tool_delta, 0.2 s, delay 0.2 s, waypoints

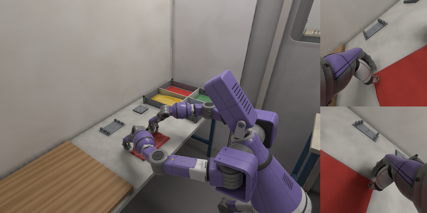R -67 933 1177, 3 100 -2, -78 4 62, 25, tips 15 27 125, 21 67 125, 4 67 126, -12 67 122. L -214 933 991, 3 100 -2, 80 -4 -60, 26, tips 14 -27 124, 21 -67 125, 4 -67 125, -12 -68 122. Base. Camera 1760, -1 52 85, 100 2 0

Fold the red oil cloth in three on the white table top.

R501512490487500498509t500496500i500504500m500504500r500504500 L500487491508501502509t501504500i500495500m500495500r500495500 B501500500
